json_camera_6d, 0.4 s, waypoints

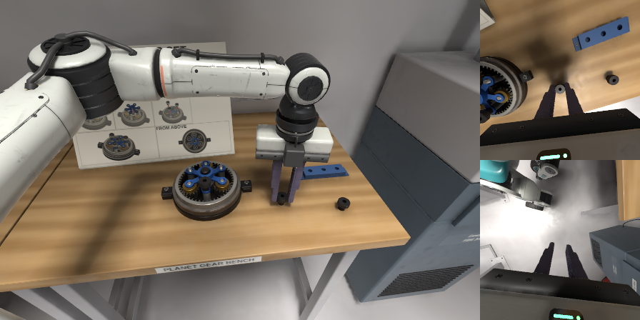R 376 223 205, 0 76 65, 28 -62 73, 30. L 94 77 509, 0 76 65, 100 5 -6, 24. Base. Head 22 40. Camera 1271, 0 -76 -65
{"right": {"position": [0.376, 0.223, 0.205], "rotation": [-0.960, -0.180, 0.216, 0.281, -0.622, 0.731], "gripper": 0.030}, "left": {"position": [0.094, 0.077, 0.509], "rotation": [0.083, -0.650, 0.755, 0.997, 0.054, -0.063], "gripper": 0.024}, "base": [0.000, 0.000, 0.000], "head": [0.387, 0.702]}

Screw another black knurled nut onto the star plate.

{"right": {"position": [0.376, 0.223, 0.205], "rotation": [-0.960, -0.180, 0.216, 0.281, -0.623, 0.730], "gripper": 0.030}, "left": {"position": [0.055, 0.027, 0.489], "rotation": [-0.178, -0.638, 0.749, 0.984, -0.114, 0.137], "gripper": 0.000}, "base": [0.000, 0.000, 0.000], "head": [0.386, 0.702]}
